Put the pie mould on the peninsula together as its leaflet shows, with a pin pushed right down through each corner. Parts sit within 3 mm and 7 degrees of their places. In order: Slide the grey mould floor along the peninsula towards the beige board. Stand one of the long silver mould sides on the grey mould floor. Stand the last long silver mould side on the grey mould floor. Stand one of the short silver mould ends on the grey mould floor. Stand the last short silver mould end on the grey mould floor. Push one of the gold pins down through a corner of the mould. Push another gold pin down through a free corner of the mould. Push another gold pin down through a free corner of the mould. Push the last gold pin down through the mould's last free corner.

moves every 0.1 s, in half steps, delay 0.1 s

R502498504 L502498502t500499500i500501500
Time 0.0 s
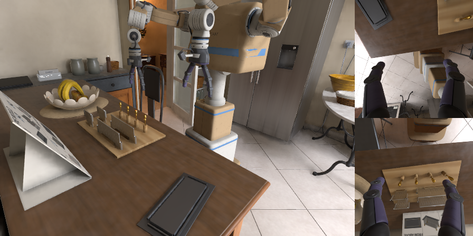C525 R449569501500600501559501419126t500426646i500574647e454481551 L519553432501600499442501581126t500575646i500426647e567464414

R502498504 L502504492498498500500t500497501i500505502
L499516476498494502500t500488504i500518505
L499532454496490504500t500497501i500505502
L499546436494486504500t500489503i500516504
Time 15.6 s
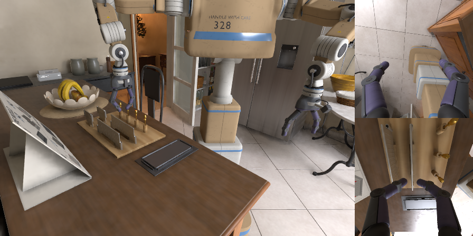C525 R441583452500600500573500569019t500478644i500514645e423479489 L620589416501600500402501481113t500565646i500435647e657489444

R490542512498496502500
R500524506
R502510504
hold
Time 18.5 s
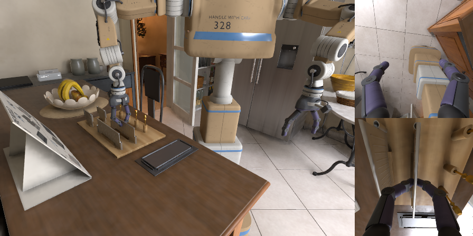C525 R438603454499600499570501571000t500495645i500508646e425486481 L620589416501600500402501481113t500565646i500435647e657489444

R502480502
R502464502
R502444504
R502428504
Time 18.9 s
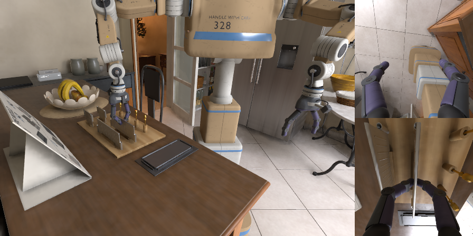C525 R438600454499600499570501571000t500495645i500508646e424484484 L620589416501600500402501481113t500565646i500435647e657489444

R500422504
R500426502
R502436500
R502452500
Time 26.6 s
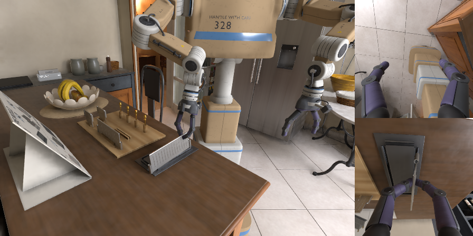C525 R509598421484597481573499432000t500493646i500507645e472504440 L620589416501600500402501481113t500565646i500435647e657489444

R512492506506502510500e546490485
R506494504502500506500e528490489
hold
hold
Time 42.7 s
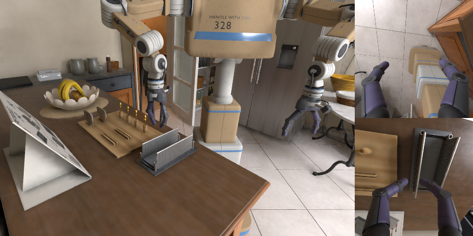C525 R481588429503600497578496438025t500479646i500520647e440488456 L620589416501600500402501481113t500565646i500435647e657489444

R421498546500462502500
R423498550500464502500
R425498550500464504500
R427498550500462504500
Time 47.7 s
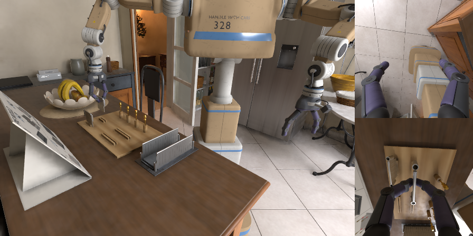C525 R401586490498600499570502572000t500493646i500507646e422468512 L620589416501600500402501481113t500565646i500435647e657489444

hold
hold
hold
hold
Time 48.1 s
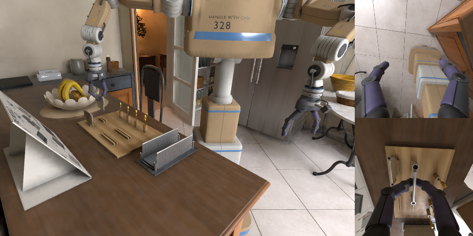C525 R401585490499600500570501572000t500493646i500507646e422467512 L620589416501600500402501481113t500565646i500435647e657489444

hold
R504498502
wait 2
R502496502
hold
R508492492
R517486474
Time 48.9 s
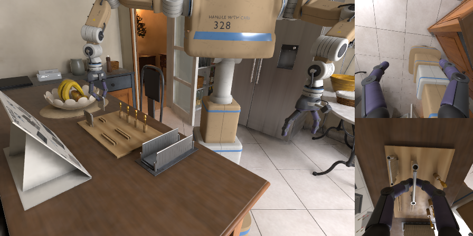C525 R402586490499600499570501572000t500493646i500507646e422467512 L620589416501600500402501481113t500565646i500435647e657489444

R529484451
R544490429
R554494415
R562496407
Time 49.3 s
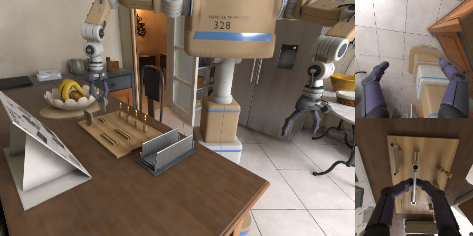C525 R407584480499600499570501572000t500493646i500507646e422468510 L620589416501600500402501481113t500565646i500435647e657489444

R568498408
R574500416
R580500424502500498500
R586498430
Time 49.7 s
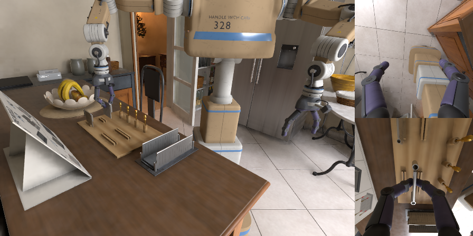C525 R421584461499600499570501572000t500493646i500507646e421475500 L620589416501600500402501481113t500565646i500435647e657489444

R593496436500498500500
R601496444
R603496452
R605496460e526532427
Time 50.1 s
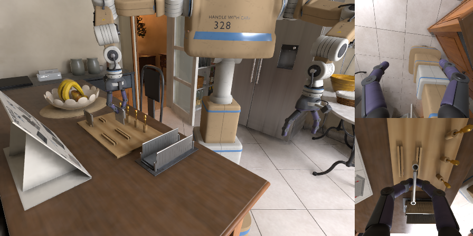C525 R440584447499600500569500572000t500493646i500507646e423482487 L620589416501600500402501481113t500565646i500435647e657489444

R605496468500500498500e530526427
R610496478
R612498487
R618498493
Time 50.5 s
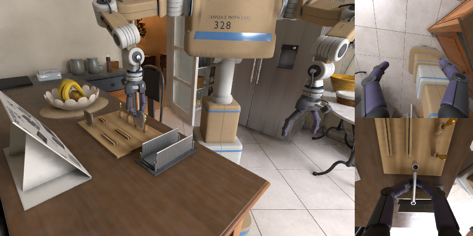C525 R462584439500600500569500572000t500493646i500507646e429489473 L620589416501600500402501481113t500565646i500435647e657489444

R620498499502498498500e560526421
R616496505e568508416
R616494507e580496412
R610494508e590488416
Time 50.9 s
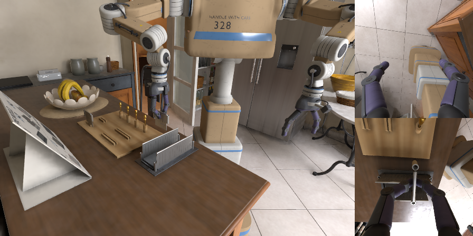C525 R487584439501600501568499573000t500493646i500507646e442494456 L620589416501600500402501481113t500565646i500435647e657489444

R602504508e592492428
R594520506e591512446
R566534505e567528472
R534542505
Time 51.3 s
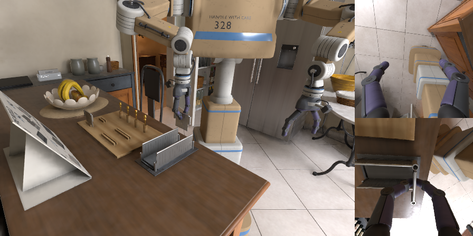C525 R509586439501600501568499573000t500493646i500507646e460493441 L620589416501600500402501481113t500565646i500435647e657489444

R510536504
R500522502
hold
hold
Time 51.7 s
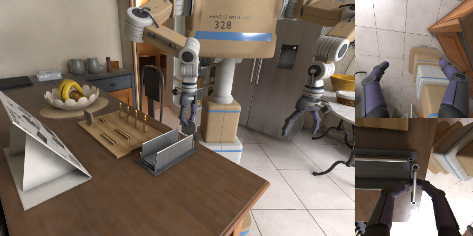C525 R513594440501600501568499573000t500493646i500507646e465499441 L620589416501600500402501481113t500565646i500435647e657489444

hold
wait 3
R498498504
hold
hold
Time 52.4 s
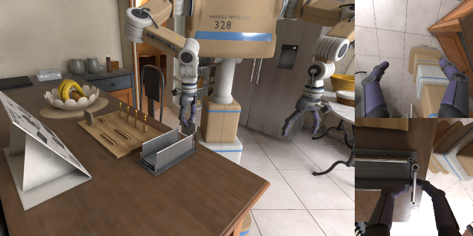C525 R513594440501600501568499573000t500493646i500507646e465499441 L620589416501600500402501481113t500565646i500435647e657489444

hold
R496508498
R492520494498500498500
R490528494
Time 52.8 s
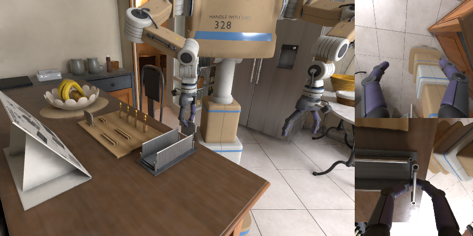C525 R512595439501600501568499573000t500493646i500507646e465499441 L620589416501600500402501481113t500565646i500435647e657489444

R492528496
R496526498
R500524500
R500520502
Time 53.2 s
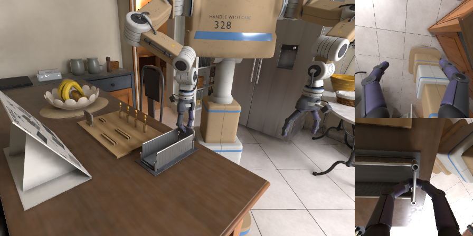C525 R511601438502600500568498573000t500493646i500507646e464503443 L620589416501600500402501481113t500565646i500435647e657489444

R500518502500500500500
R500512504
hold
hold
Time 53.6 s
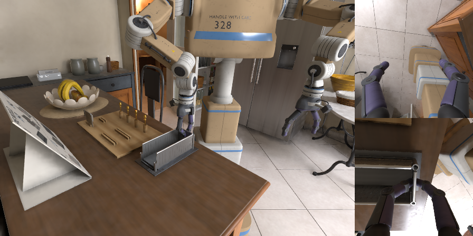C525 R511605438502600501568498573000t500493646i500507646e465505444 L620589416501600500402501481113t500565646i500435647e657489444

Rt500512494i500482491
R500498502t500504498i500494497
Rt500499500i500501500
R500498502t500497500i500503500
Rt500495500i500504500
Rt500485500i500514500
hold
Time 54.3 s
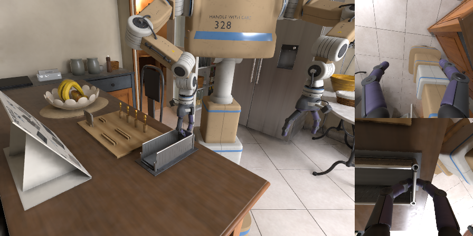C525 R511605438502600501569498573003t500490646i500510646e465505444 L620589416501600500402501481113t500565646i500435647e657489444

R500496502t500491500i500509500
hold
hold
hold
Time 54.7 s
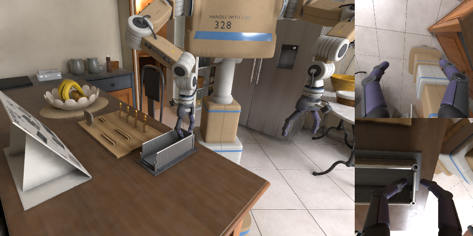C525 R511605438502600501569498573027t500477646i500522647e465505444 L620589416501600500402501481113t500565646i500435647e657489444

R500476502t500502499i500497499
R500450502t500505499i500492498
R494424502t500501500i500497500
R480412504i500502501
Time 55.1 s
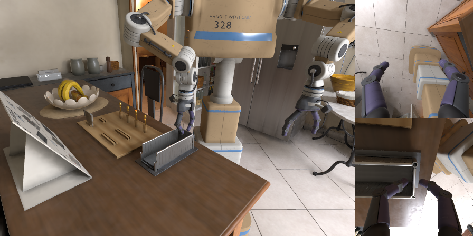C525 R511599438502600500568498573020t500480645i500517645e464502443 L620589416501600500402501481113t500565646i500435647e657489444

R446432507t500498501
R414464510e429460534
R394484512
R390492514
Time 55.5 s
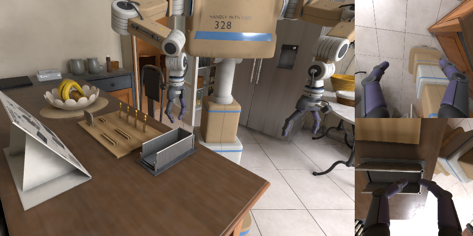C525 R498587439502600500569499573025t500479646i500520647e452493446 L620589416501600500402501481113t500565646i500435647e657489444

R390496514500502502500
R390500516
R394500518
R394498522
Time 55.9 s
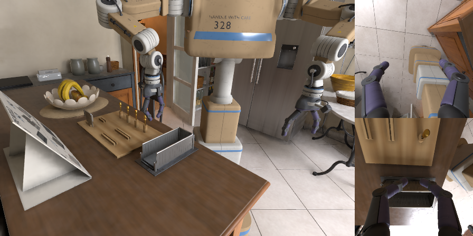C525 R475587442501600500569499572025t500478646i500521647e436488462 L620589416501600500402501481113t500565646i500435647e657489444

R391496528
R395496530
R397496534500500502500
R399496536
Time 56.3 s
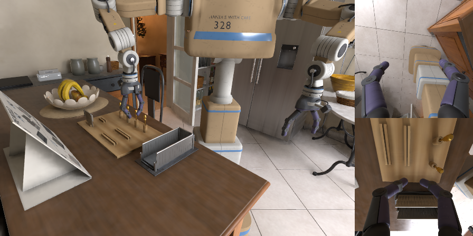C525 R451587447501600500569499572025t500478646i500521647e426483479 L620589416501600500402501481113t500565646i500435647e657489444

R399496538
R397498542498500502500
R397498546
R401494548
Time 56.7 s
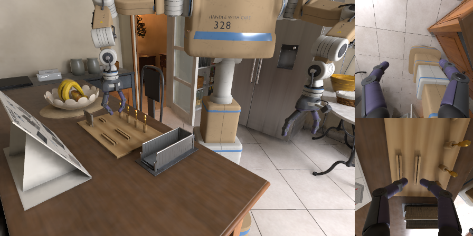C525 R429587455501600500569500572025t500478646i500521647e422479492 L620589416501600500402501481113t500565646i500435647e657489444

R403494550500502502500
R403498550
R405498554
R409498558
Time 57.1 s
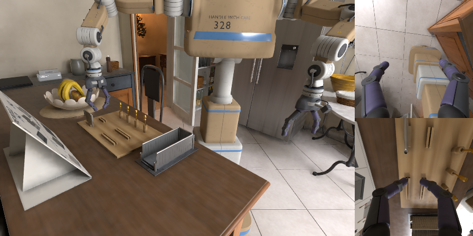C525 R408587465500600500570500572025t500478646i500521647e421477500 L620589416501600500402501481113t500565646i500435647e657489444

R411500560498500504500
R419506558
R447518541
R478528520
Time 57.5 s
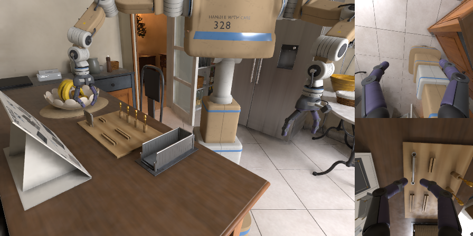C525 R390588477499600499570501572025t500478646i500521647e421476502 L620589416501600500402501481113t500565646i500435647e657489444

R496524506
R500512502
hold
hold
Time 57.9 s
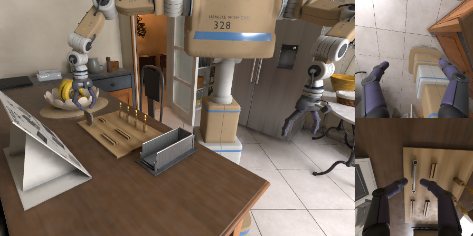C525 R388593478499600499570501572025t500478646i500521647e421480498 L620589416501600500402501481113t500565646i500435647e657489444

hold
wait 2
R504496500
hold
R504496502
